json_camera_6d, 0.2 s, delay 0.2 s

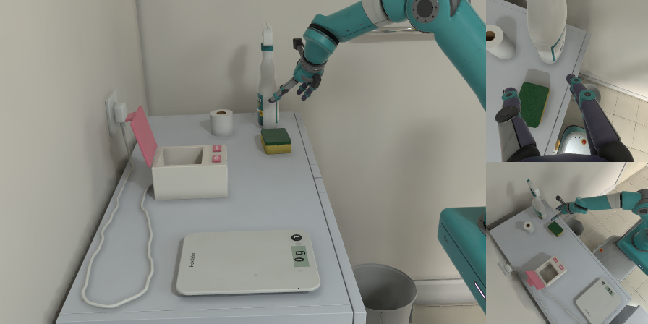R 142 -173 1348, -13 43 89, 92 -28 28, 70, tips 0 -77 115, 10 6 130, -10 10 131. Camera 1320, -3 -91 -41
{"arm": {"position": [0.142, -0.173, 1.348], "rotation": [-0.372, -0.855, 0.362, 0.918, -0.283, 0.276], "gripper": 0.070, "thumb": [0.000, -0.077, 0.115], "index": [0.010, 0.006, 0.130], "middle": [-0.010, 0.010, 0.131]}}

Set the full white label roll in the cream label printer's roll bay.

{"arm": {"position": [0.047, -0.167, 1.368], "rotation": [-0.421, -0.880, 0.218, 0.856, -0.308, 0.415], "gripper": 0.071, "thumb": [0.000, -0.077, 0.114], "index": [0.010, 0.006, 0.130], "middle": [-0.010, 0.010, 0.131]}}
